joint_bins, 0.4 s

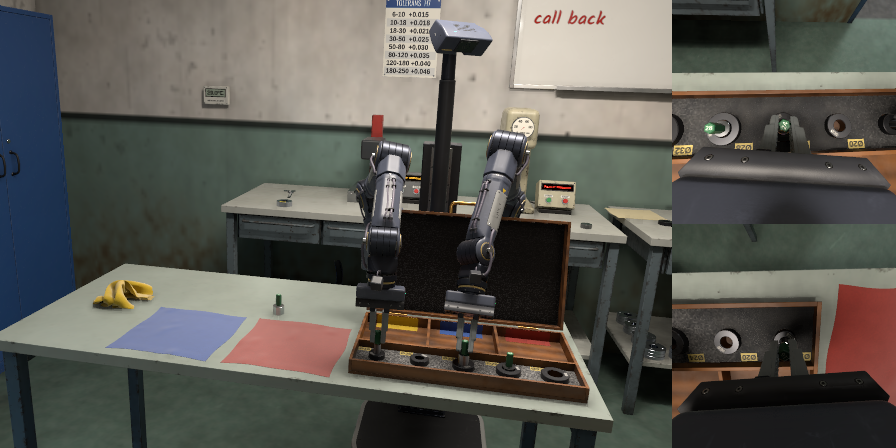R joints -22 70 -32 57 11 51 -1, 660 -112 68, 15 1 -99, 7 -100 0, 13. L joints -20 60 -15 83 -44 12 45, 660 87 69, 54 -6 -84, -10 -99 0, 15. Torso joints 595. Base. Camera 1860 5 636, -95 -18 -24, -19 98 3

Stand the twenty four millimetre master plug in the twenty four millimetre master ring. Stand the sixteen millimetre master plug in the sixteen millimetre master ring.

128 129 128 129 128 127 128 0 128 129 128 128 128 127 128 0 128 128 128 128
